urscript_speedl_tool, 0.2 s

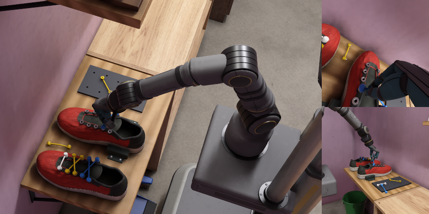R -17 1400 842, 14 99 -10, -77 17 62, 0, tips 13 33 105, 14 45 106, 6 37 56. Base. Camera 1515, 9 84 54, 99 -11 0

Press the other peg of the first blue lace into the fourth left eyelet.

speedl(in_tool([0.000, 0.000, 0.000, 0.00, 0.00, 0.00]), a=5)
rq_move(255)
set_thumb([0.000, 0.000, 0.000])
set_index([0.000, 0.000, 0.000])
set_middle([0.000, 0.000, 0.000])
set_base([0.000, 0.000, 0.00])
